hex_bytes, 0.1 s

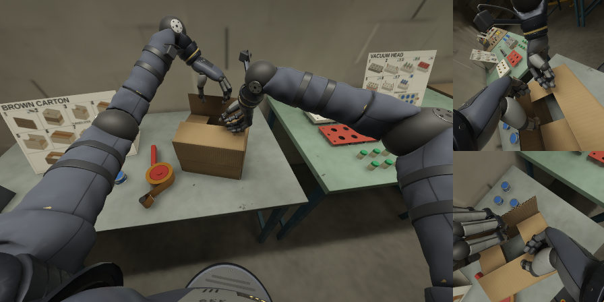R -5 328 455, -75 64 15, 62 63 47, 18, tips 15 31 124, 21 62 125, 3 66 127, -13 64 122, -28 65 109. L -47 282 518, 1 100 0, -100 1 8, 61, tips 15 -11 125, 21 -85 125, 4 -89 125, -12 -90 122, -27 -88 109. Base. Head 9 47. Camera 1356, 0 73 68, 100 0 0

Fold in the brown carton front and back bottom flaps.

7F3831828800800800D1A8008008008008008008077F17F28008008008008008007A480F7968527EB77385A7FF7E77FF8008297FC80182F8008008308008028337FF800800800800800
